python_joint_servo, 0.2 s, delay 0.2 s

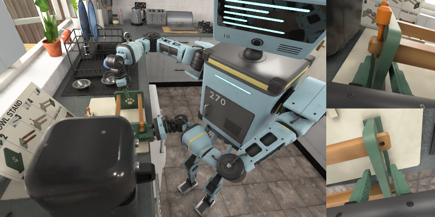R joints 116 80 -109 102 -79 94 51, 359 -470 111, -19 11 -98, -50 -87 1, 36. L joints 65 -5 -96 92 -24 -70 -93, 432 -212 54, 85 -48 -21, -49 -87 1, 34. Torso joints 503. Base. Camera 724 281 708, -50 -57 -65, -78 62 5
right.servo_j([2.029, 1.398, -1.894, 1.776, -1.371, 1.643, 0.892])
right.gripper.move(0.036)
left.servo_j([1.128, -0.084, -1.683, 1.601, -0.415, -1.217, -1.618])
left.gripper.move(0.034)
torso.move(0.503)
base.move(0.000, 0.000, 0.000)

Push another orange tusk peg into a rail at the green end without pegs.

right.servo_j([2.082, 1.289, -1.804, 1.647, -1.352, 1.748, 0.889])
right.gripper.move(0.033)
left.servo_j([1.120, -0.067, -1.695, 1.651, -0.431, -1.254, -1.628])
left.gripper.move(0.040)
